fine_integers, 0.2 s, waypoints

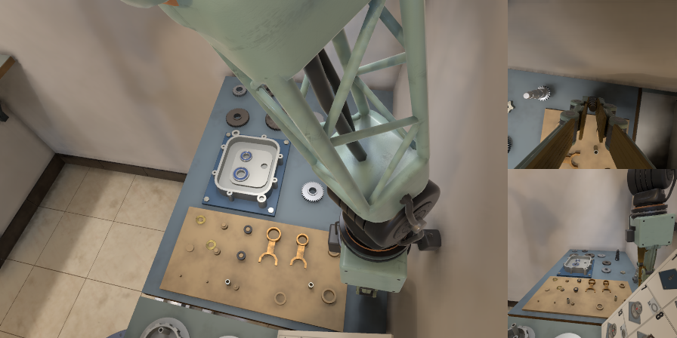R 402 -621 69, 0 -14 -99, -100 0 0, 15. Camera 213 -510 733, 50 20 -84, 23 -97 -10
40155,-62075,6897,21491,-21509,1500,1546

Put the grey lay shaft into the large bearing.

40105,-61795,8297,21490,-21497,1532,787
